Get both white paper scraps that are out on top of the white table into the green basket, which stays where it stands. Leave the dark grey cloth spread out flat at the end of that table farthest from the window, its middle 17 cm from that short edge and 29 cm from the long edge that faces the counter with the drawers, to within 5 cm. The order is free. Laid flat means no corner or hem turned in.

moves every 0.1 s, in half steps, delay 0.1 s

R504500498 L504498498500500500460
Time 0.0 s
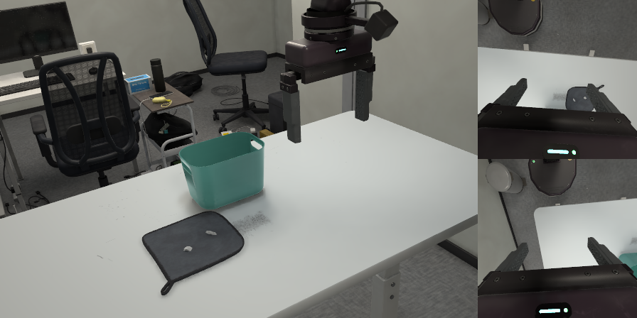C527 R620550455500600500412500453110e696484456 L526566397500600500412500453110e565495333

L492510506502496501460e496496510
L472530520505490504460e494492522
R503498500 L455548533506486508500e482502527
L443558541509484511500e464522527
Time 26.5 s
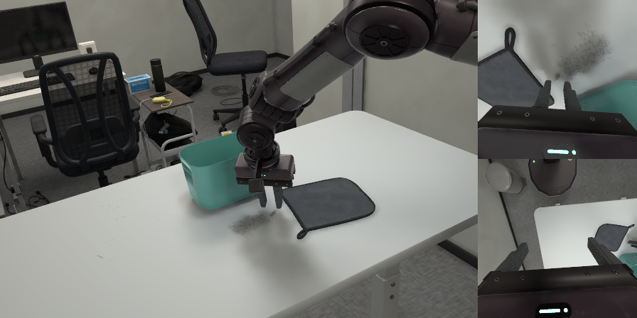C527 R621550455500600500412500453110e697484456 L505630451509595529404500528023e541522376

hold
L503498497
hold
hold
hold
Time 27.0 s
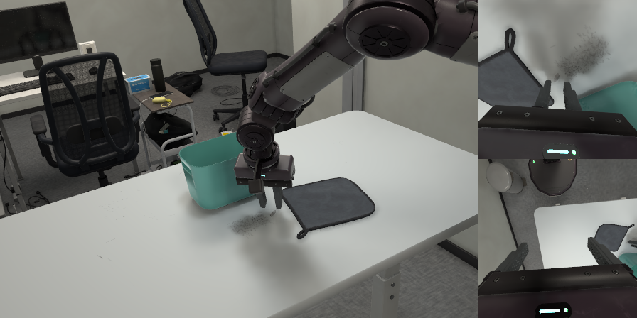C527 R620550455500600500412500453110e696484456 L505630450509595529404500528023e541522376

L506500500502504501500
L508502499502514501500
L508504499500516500500
L506506500
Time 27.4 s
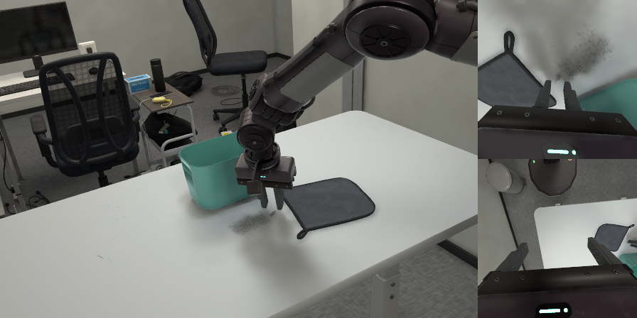C527 R620550455500600500412500453110e696484456 L506631450510595529406500534023e541522377

L503508500500502500500
L503508500
L503510497
L501508498
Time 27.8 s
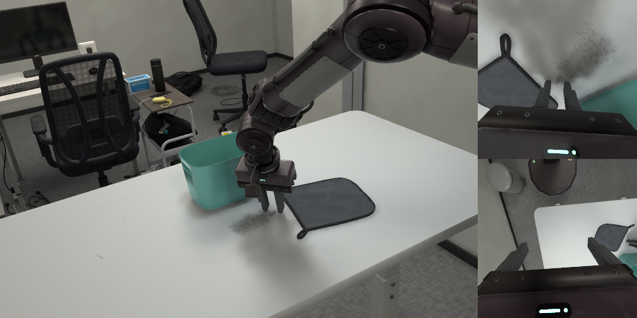C527 R620550455500600500412500453110e696484456 L506633450511595529407500536023e541523378

L503508500
L504508498
L504498498
hold
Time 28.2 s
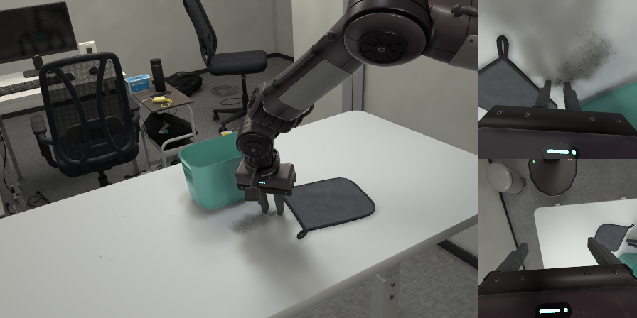C527 R621550455500600500412500453110e696484456 L506634450511595529407500536023e540524379

hold
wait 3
L503498500500500500497
hold
hold
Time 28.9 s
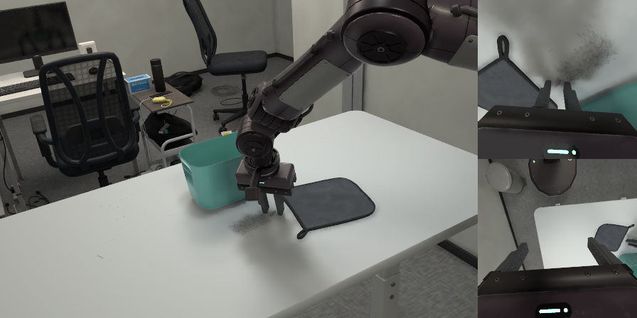C527 R620550455500600500412500453110e696484456 L506634450511595529407500536023e540524379

hold
L504498498502500501496
hold
L504498498500500500497
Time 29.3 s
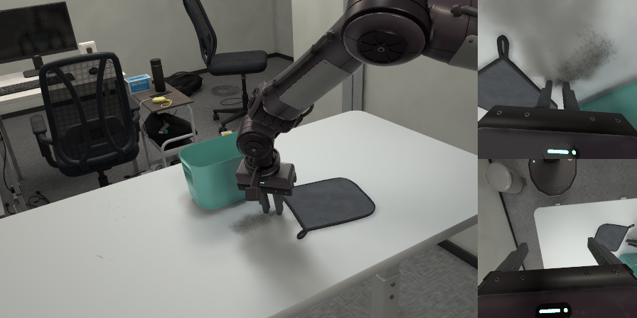C527 R620550455500600500412500453110e696484456 L506634451511595529407499536019e540524378

hold
L501498498500500500497
hold
L501498498500500500497
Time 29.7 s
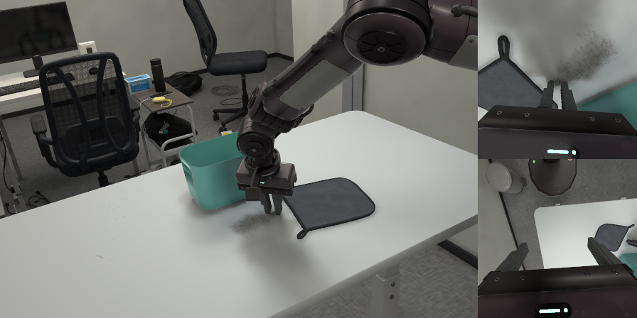C527 R620550455500600500412500453110e696484456 L506634450511595529407500536013e540524378

hold
L503498500500500500497
hold
hold
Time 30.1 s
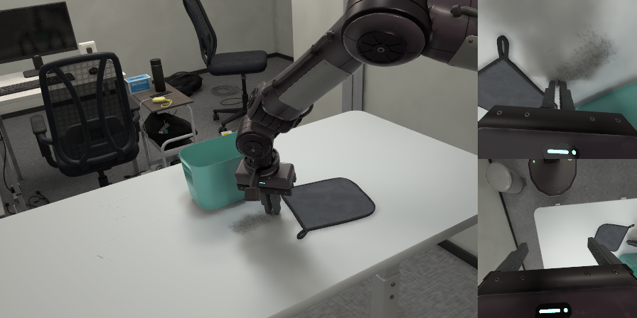C527 R620550455500600500412500453110e696484456 L506634450511595529407500536008e540524378

hold
hold
L506498500
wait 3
L504476495
L505454494
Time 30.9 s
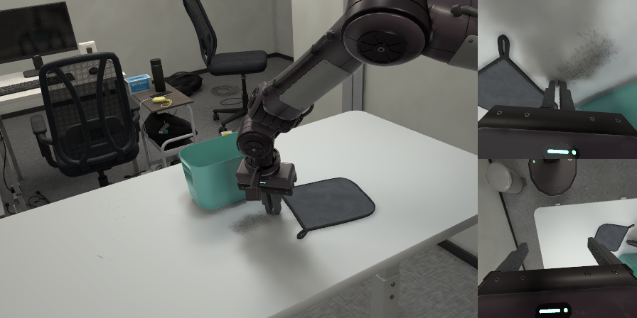C527 R620550455500600500412500453110e696484456 L506634451511595529407500536008e540524378

L507444492
L509450489
L507468492
hold
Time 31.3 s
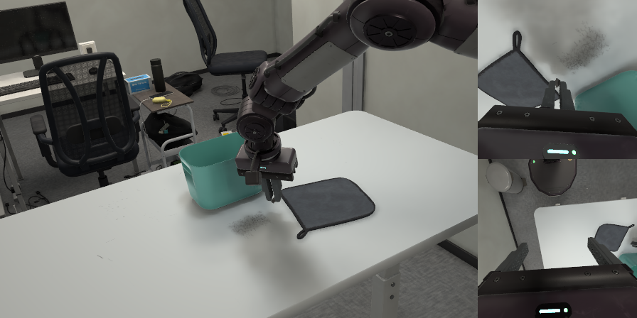C527 R620550455500600500412500453110e697484456 L507624449511595529407500536008e542518374

hold
hold
hold
L504496498
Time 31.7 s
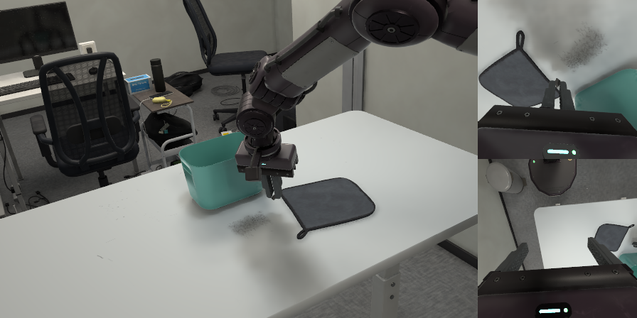C527 R620550455501600500412500453110e696484456 L507623449511595529407500536008e542517373

L504494498
hold
hold
hold
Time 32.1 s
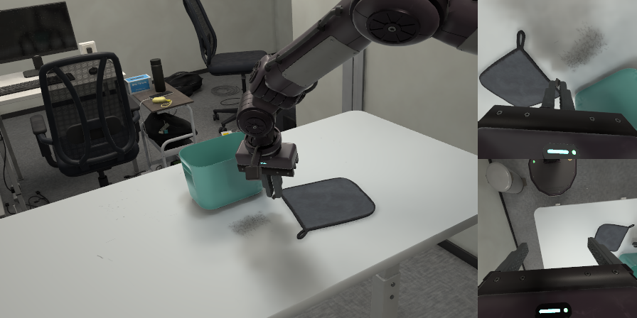C527 R621550455500600500412500453110e696484456 L507623449511595529407500536008e542517373

L496476507503490500500
L488452516506480500500
L483436522507474501500
L478430526510470501500
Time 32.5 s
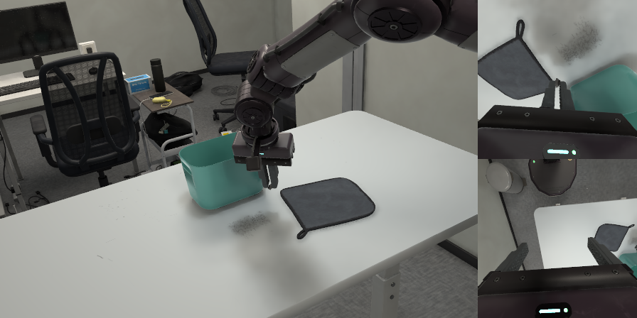C527 R620550455500600500412500453110e696484456 L505616451508594533404499526008e542516372

L475430531510468501500
L471438533508468499500
L467448541508470499500
L463458545510468501500
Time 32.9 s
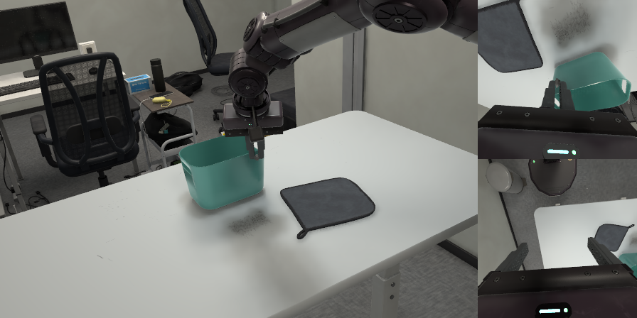C527 R621550455500600500412500453110e696484456 L498602459500592540400498502008e543514370

L458472548510468501500
L453486554510468501500
L453514554507472501500
L461540551507478501500
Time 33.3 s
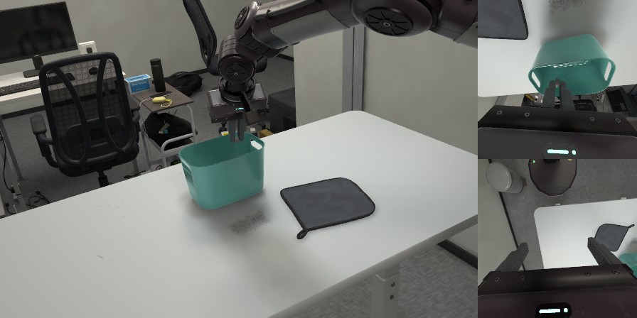C527 R620550455500600500412500453110e696484456 L488598470489589545402499478008e543516377

L477562536504486501500
L489570519502494501500
L496560510502498501500e507528541
L502544504e519502543
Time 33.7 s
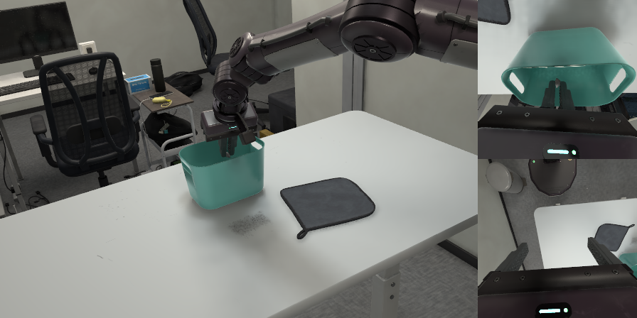C527 R620550455500600500412500453110e696484456 L482612478485588546405500469008e543526388

L506520500e515498532
L507504498e505504515
Le502506507
hold
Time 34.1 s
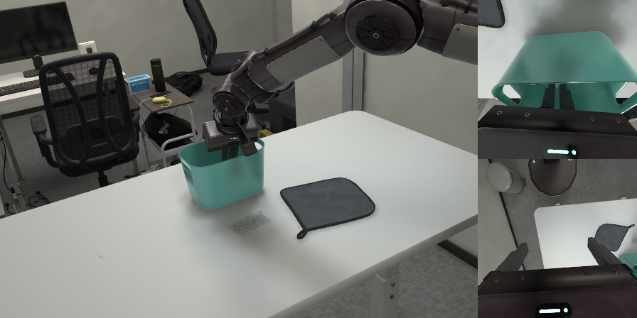C527 R621550455500600500412500453110e697484456 L482616478485588546405500469008e545525394

hold
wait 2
L504496498500500500518
hold
hold
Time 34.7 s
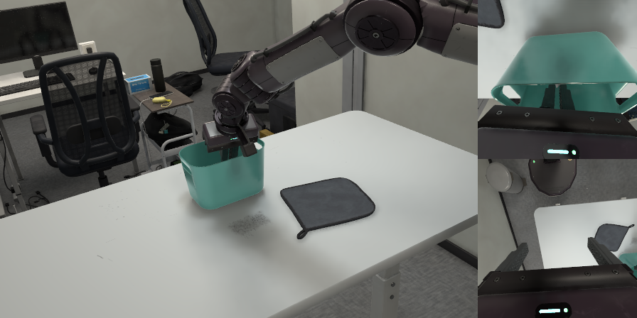C527 R620550455500600500412500453110e697484456 L482616478485588546405500469008e545525394

hold
hold
hold
hold
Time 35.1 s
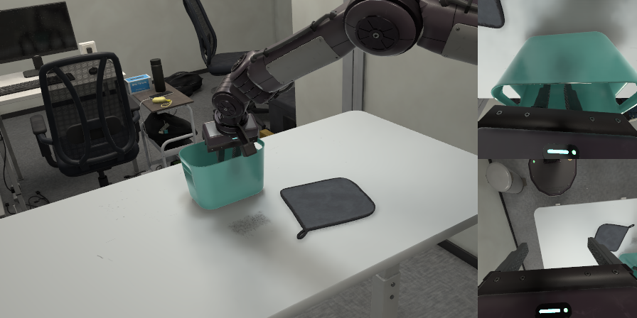C527 R620550455500600500412500453110e696484456 L482616478485588546405500469026e545525394

hold
L504480495
L505450491
L510424485502500501500
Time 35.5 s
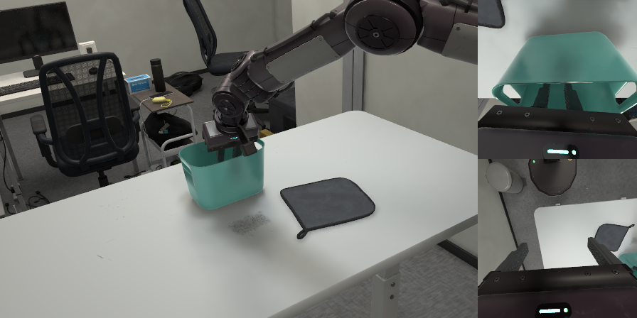C527 R620550455500600500412500453110e696484456 L482615478485588546405500469026e545524393

L517408478
L527420460504504501524
L547456437509506502500
L560490422513506503500
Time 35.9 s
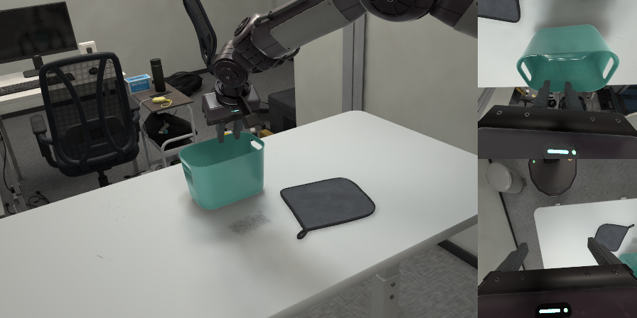C527 R621550455500600500412500453110e697484456 L486598473485586548404500471026e547512383

L564510420516508503500
L565520422514510502500
L567522423514510502500e504510398
L569520424513508503500e513510403
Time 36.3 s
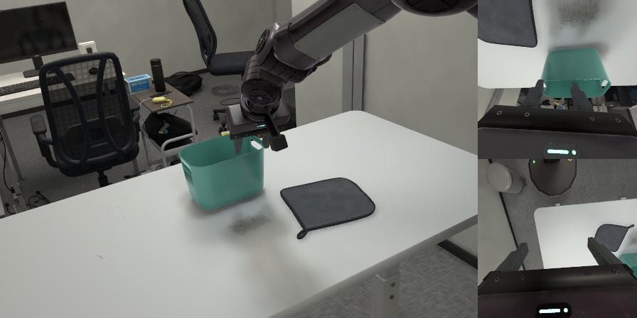C527 R620550454501600500412500453110e696484456 L499599455486580558403500476050e546508357

L569520424513508503500e521508412
L573524428514510502500e525500432
L575530438514510502500e524494452
L577538466511506502500
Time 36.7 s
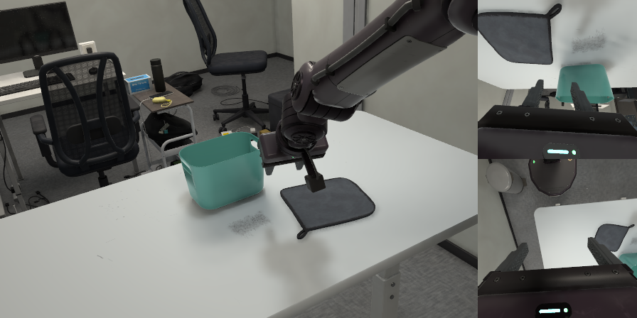C527 R621550455500600500412500453110e697484456 L514604439488573567402500483050e551509337

L577548509509504502500
L571554546
L561552567
L551542563
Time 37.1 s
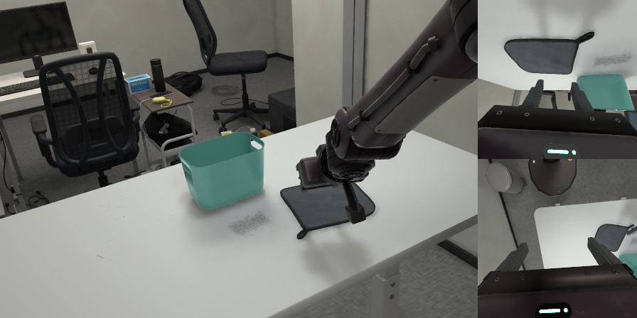C527 R621550455500600500412500453110e696484456 L530614440490568573401500486050e548516335

L539530547
L531522535
L526520531
L526520531e518660489
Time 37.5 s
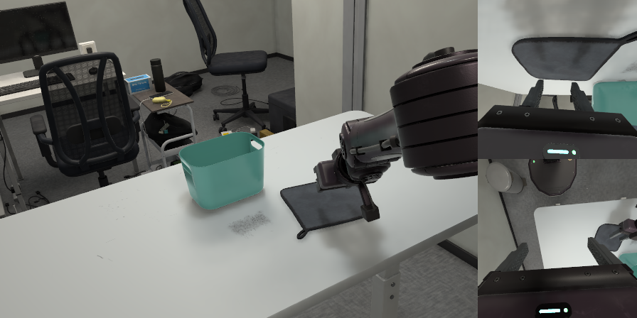C527 R620550455500600500412500453110e696484456 L538623452490568572401500486050e542541334

L529522533e521628510
L526516528
L515506513
hold
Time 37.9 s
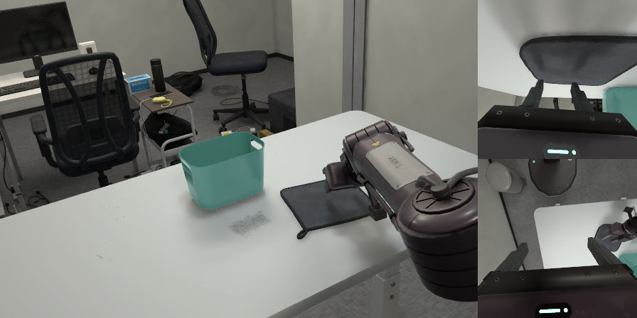C527 R620550455500600500412500453110e696484456 L544627459490568572401500486050e545568334

L503498497
hold
L503508497
L501522498
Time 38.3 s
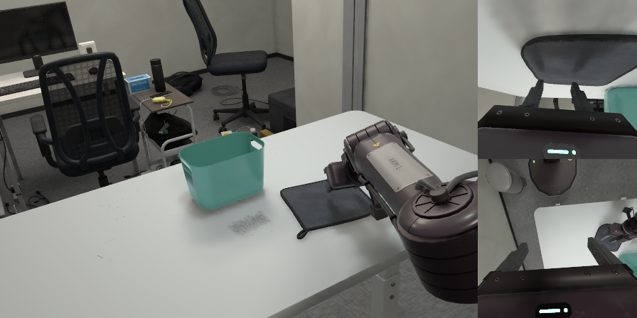C527 R621550455500600500412500453110e696484456 L544627459490568572401500486050e546569334

L501526498
L504520498
L513510509
L530504526500502500500
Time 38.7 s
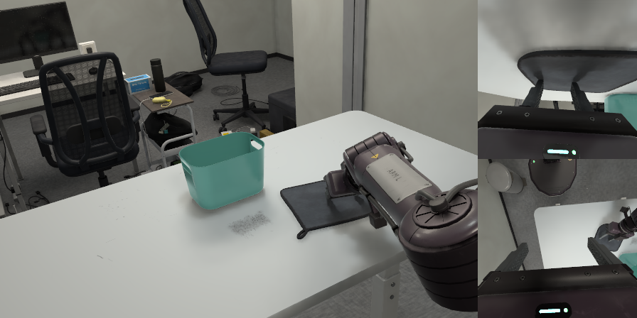C527 R620550455500600500412500453110e696484456 L544632459490568572401500486050e547572334

L547504544500502500500
L558504556
L562504562
L565504565
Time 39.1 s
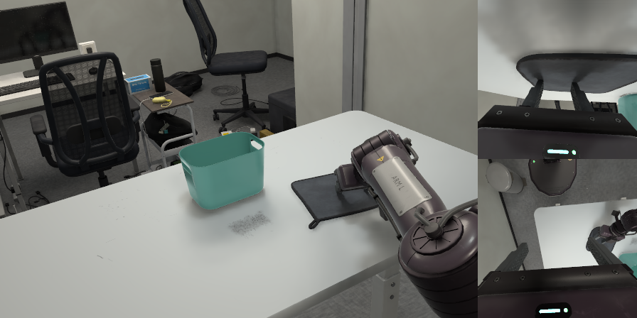C527 R621550454500600500412500453110e696484456 L550633466490567573401500487050e549583341

L568504565
L567504563
L567504563
L568504565
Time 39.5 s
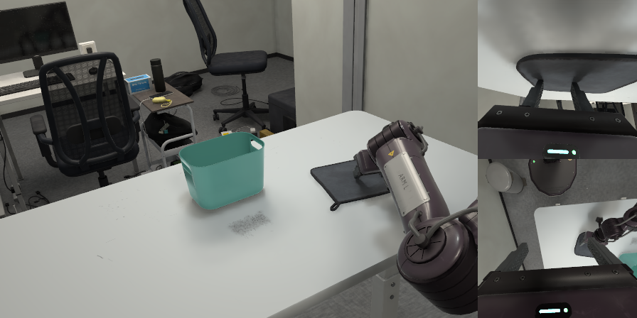C527 R620550455500600500412500453110e696484456 L566633483490568573401500487050e555596356

L568504565
L567504563
L564504561e526512573
L558504556
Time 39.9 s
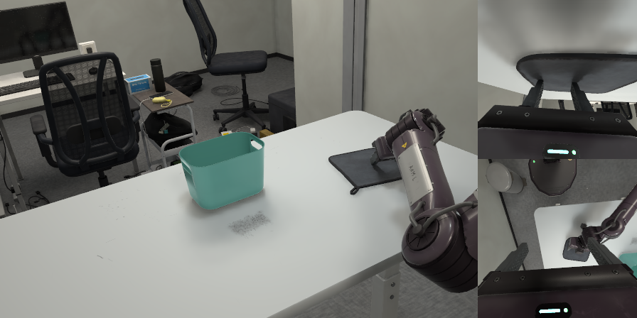C527 R621550455500600500412500453110e696484456 L579633497490568573401500487050e562602372

L546504545
L536504534
L524502518
L510502506
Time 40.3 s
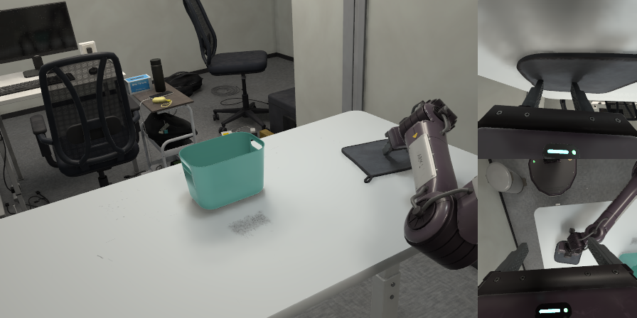C527 R621550455500600500412500453110e696484456 L589633508490568573401500487050e567603383

hold
hold
L498480496
L491456489
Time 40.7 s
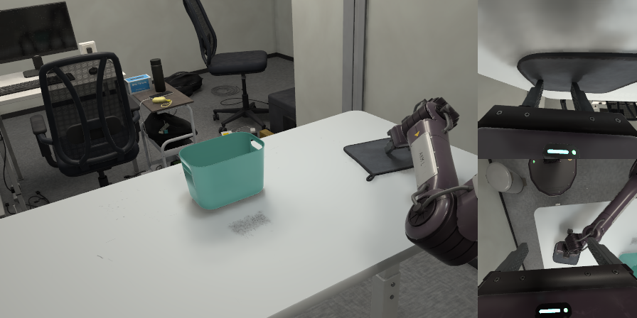C527 R621550455500600500412500453110e696484456 L590632509490568573401500487050e567604385

L473446474
L454450455500500500540
L444454446500500500540e485498468
L439456445500500500540e482494471
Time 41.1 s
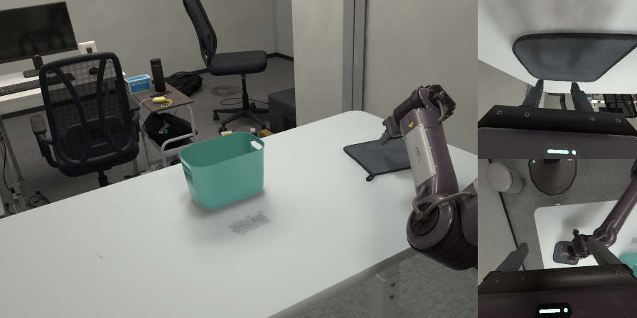C527 R621550455500600500412500453110e696484456 L584623503490568573401500487050e567604381

L441458446500500500540e483492474
L447460451500500500540e482490479
L459468462498498499540
L471476472
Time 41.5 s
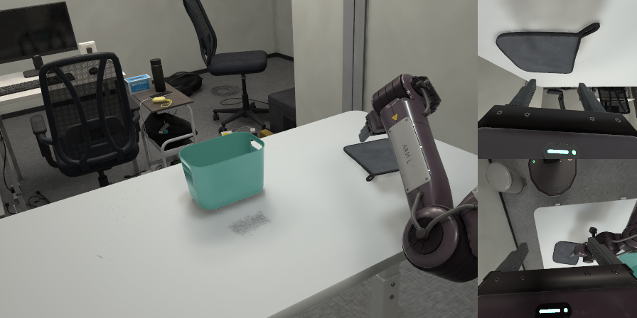C527 R620550455500600500412500453110e696484456 L571614492491567573401500487084e563603374

L486486485
L497494495
hold
hold
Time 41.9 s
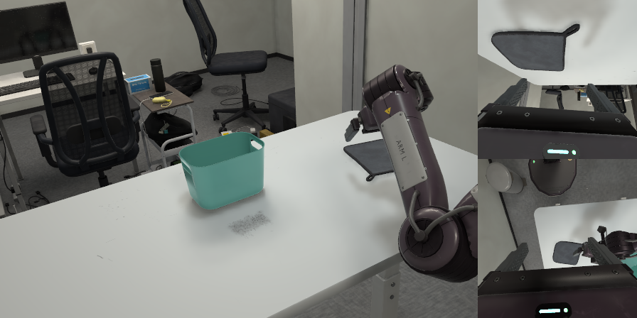C527 R620550455500600500412500453110e696484456 L567611488490568573401501486110e561602373

hold
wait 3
L503500500
hold
hold
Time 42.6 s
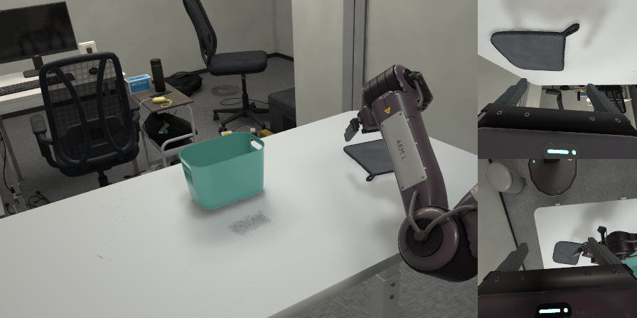C527 R620550455500600500412500453110e696484456 L567611488490568573401501486110e561602373

hold
hold
hold
hold
